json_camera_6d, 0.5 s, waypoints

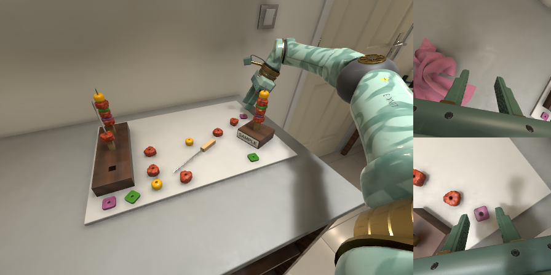R 159 -134 696, -43 69 58, 4 -63 78, 44. L -548 58 171, -29 50 82, 74 -42 52, 44. Base. Head -37 39. Camera 403, 0 -78 -62
{"right": {"position": [0.159, -0.134, 0.696], "rotation": [-0.904, -0.352, -0.244, 0.035, -0.629, 0.777], "gripper": 0.044}, "left": {"position": [-0.548, 0.058, 0.171], "rotation": [-0.607, -0.754, 0.251, 0.742, -0.424, 0.519], "gripper": 0.044}, "base": [0.000, 0.000, 0.000], "head": [-0.651, 0.673]}

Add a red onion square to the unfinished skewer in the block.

{"right": {"position": [0.152, -0.095, 0.720], "rotation": [-0.900, -0.279, -0.335, -0.095, -0.624, 0.775], "gripper": 0.044}, "left": {"position": [-0.548, 0.058, 0.171], "rotation": [-0.607, -0.754, 0.252, 0.742, -0.424, 0.519], "gripper": 0.044}, "base": [0.000, 0.000, 0.000], "head": [-0.650, 0.673]}
